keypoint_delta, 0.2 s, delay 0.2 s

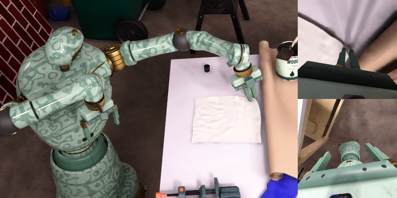R -315 1132 1146, 0 100 0, -78 0 -62, 110. L 245 1219 1337, 24 97 -8, 94 -21 27, 12. Camera 2188, -9 66 75, 99 13 0

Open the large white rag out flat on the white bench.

R500500500 L507499502508497503489501498
